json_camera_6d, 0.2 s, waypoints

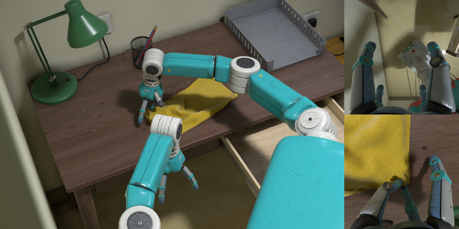R -80 -28 1990, -10 65 76, -92 -35 18, 0, tips 0 -6 125, 76 0 122, 0 4 127, -75 0 122. L -3 185 1620, 6 69 72, 37 -68 63, 126, tips 0 73 123, 73 0 123, 0 -73 123, -73 0 123. Camera 2197, -6 -69 -72
{"right": {"position": [-0.080, -0.028, 1.990], "rotation": [-0.376, 0.679, -0.630, -0.922, -0.345, 0.178], "gripper": 0.000, "thumb": [0.000, -0.006, 0.125], "index": [0.076, 0.000, 0.122], "middle": [0.000, 0.004, 0.127], "ring": [-0.075, 0.000, 0.122]}, "left": {"position": [-0.003, 0.185, 1.620], "rotation": [-0.929, -0.226, 0.294, 0.366, -0.684, 0.631], "gripper": 0.126, "thumb": [0.000, 0.073, 0.123], "index": [0.073, 0.000, 0.123], "middle": [0.000, -0.073, 0.123], "ring": [-0.073, 0.000, 0.123]}}

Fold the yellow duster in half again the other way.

{"right": {"position": [-0.082, -0.025, 1.997], "rotation": [-0.376, 0.680, -0.629, -0.921, -0.347, 0.175], "gripper": 0.000, "thumb": [0.000, 0.009, 0.118], "index": [0.076, 0.000, 0.122], "middle": [0.000, -0.015, 0.116], "ring": [-0.075, 0.000, 0.122]}, "left": {"position": [-0.003, 0.185, 1.620], "rotation": [-0.929, -0.227, 0.293, 0.366, -0.684, 0.631], "gripper": 0.126, "thumb": [0.000, 0.073, 0.123], "index": [0.073, 0.000, 0.123], "middle": [0.000, -0.073, 0.123], "ring": [-0.073, 0.000, 0.123]}}
